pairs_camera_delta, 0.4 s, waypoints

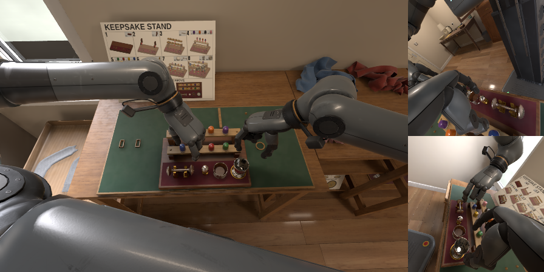R 131 36 520, -5 69 72, -89 -36 28, 32, tips 17 13 124, 27 80 125, 6 44 75, -13 40 66. L -48 34 548, -1 53 85, -77 -54 33, 36, tips 17 -10 124, 27 -82 125, 6 -43 75, -13 -40 66. Base. Head 14 58. Camera 635, 0 -53 -85

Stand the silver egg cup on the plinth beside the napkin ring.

R: position x=+83 y=-24 z=-26 rotation rx=-0.4 ry=+0.0 rz=+0.0 grip=+1 thumb thumb_x=+0 thumb_y=+0 thumb_z=+0 index index_x=+0 index_y=-1 index_z=+0 middle middle_x=+0 middle_y=+0 middle_z=+0 ring ring_x=+0 ring_y=+0 ring_z=+0 | L: position x=+0 y=+0 z=+0 thumb thumb_x=+0 thumb_y=+1 thumb_z=+0 index index_x=+0 index_y=+0 index_z=+0 middle middle_x=+0 middle_y=-1 middle_z=-1 ring ring_x=+0 ring_y=-1 ring_z=-1 | base forward=+0 left=+0 turn_left=+0.0
